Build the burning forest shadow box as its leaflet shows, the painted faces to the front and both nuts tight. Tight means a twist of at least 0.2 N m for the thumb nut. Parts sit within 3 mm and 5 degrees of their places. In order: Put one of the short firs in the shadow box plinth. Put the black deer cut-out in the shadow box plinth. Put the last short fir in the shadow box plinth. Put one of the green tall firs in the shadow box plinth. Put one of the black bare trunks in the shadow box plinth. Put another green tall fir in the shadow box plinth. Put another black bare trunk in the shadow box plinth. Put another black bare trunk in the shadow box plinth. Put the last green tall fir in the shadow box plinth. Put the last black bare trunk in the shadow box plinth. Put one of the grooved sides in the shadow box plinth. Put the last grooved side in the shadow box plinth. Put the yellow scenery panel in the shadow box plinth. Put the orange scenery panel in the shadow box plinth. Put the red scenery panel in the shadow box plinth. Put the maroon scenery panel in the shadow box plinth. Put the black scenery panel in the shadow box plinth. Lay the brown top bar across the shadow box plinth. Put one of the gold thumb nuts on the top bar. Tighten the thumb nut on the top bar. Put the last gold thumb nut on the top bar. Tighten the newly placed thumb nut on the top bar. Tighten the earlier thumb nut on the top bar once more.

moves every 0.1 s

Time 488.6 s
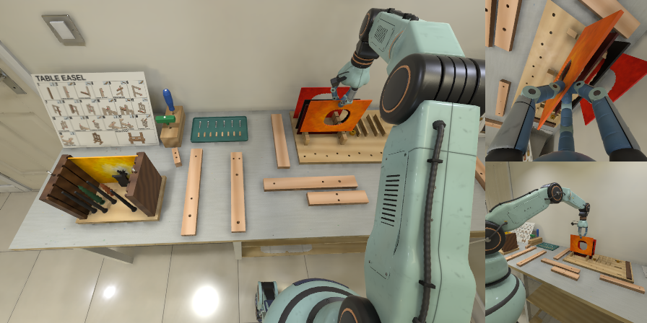C557 R590627397500600501499499600000t500490647i505504646m495504646e570551312

R498472494
R495472488
R490472482
R487473477
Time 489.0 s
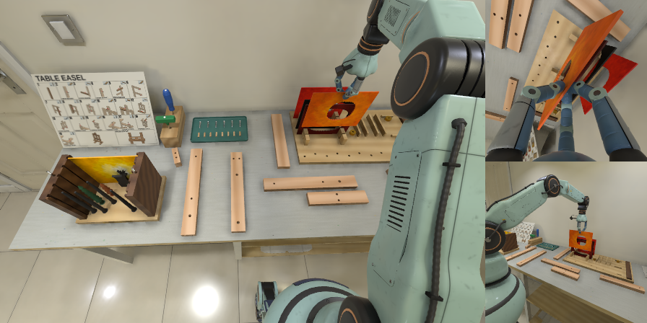C557 R587615392500600502499498600000t500490647i505504646m495504646e568542306

R486474473
R486475472499500500500
R485474473
R484476474
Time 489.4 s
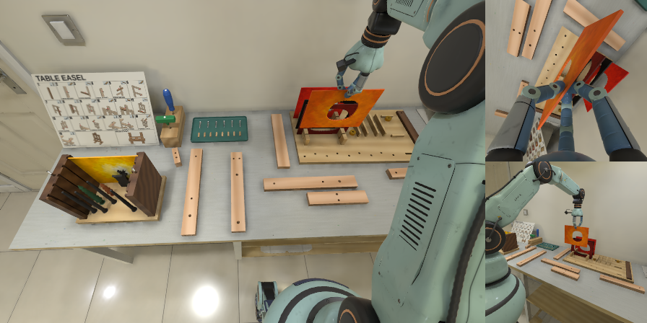C557 R582605382500600502499498600000t500490647i505504646m495504646e564529295

R481479475
R476485477
R472490480
R470492482
